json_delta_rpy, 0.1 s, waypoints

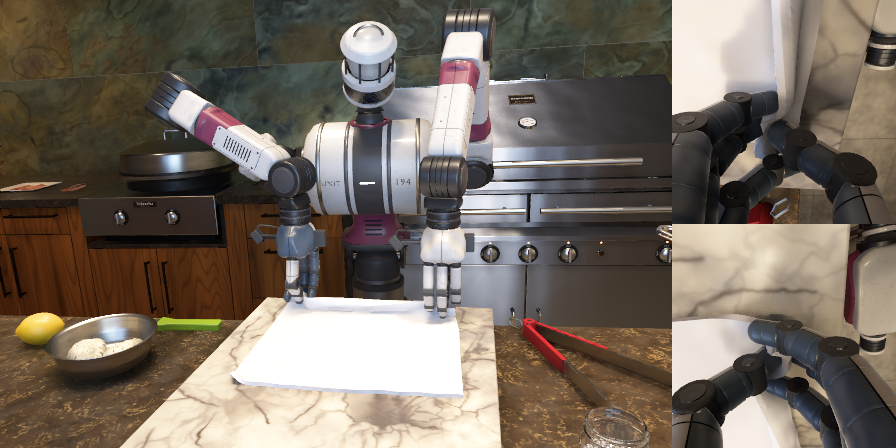R 456 -112 50, 1 0 -100, -100 9 -1, 0, tips 0 -10 142, 23 -14 140, 0 7 149, -23 -10 141. L 487 163 49, 0 0 -100, -100 10 0, 0, tips 0 -3 141, 23 -11 143, 0 -19 150, -23 13 139. Camera 1416 134 436, -96 -17 -24, -16 99 -5

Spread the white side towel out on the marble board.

{"right": {"position": {"x": 1.3, "y": 0.1, "z": -3.0}, "rotation": {"roll": 0.3, "pitch": -0.4, "yaw": -0.1}, "thumb": {"thumb_x": 0.0, "thumb_y": 20.1, "thumb_z": -11.8}, "index": {"index_x": 0.0, "index_y": 0.6, "index_z": -0.8}, "middle": {"middle_x": 0.0, "middle_y": -22.0, "middle_z": -10.9}, "ring": {"ring_x": 0.0, "ring_y": -3.0, "ring_z": -2.5}}, "left": {"position": {"x": 2.0, "y": 0.7, "z": -1.6}, "rotation": {"roll": 0.0, "pitch": -0.4, "yaw": 0.0}, "thumb": {"thumb_x": 0.0, "thumb_y": -18.8, "thumb_z": -15.2}, "index": {"index_x": 0.0, "index_y": 2.3, "index_z": -1.4}, "middle": {"middle_x": 0.0, "middle_y": 30.1, "middle_z": -12.3}, "ring": {"ring_x": 0.0, "ring_y": 0.1, "ring_z": 0.0}}}
